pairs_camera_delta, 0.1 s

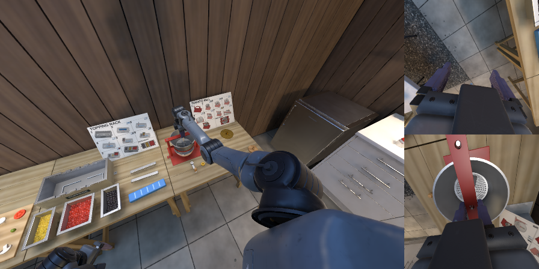R -145 -1 983, 0 67 74, -41 -68 61, 28. L -409 507 530, 0 67 74, 28 -71 64, 94. Base. Head -74 48. Camera 1748, 0 -67 -74

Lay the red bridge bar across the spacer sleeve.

R: position x=+0 y=+2 z=+2 rotation rx=+0.0 ry=-0.1 rz=-0.1 grip=-6 | L: position x=+0 y=+0 z=+0 | base forward=+0 left=+0 turn_left=+0.0 | head pan=+0.1 tilt=+0.0
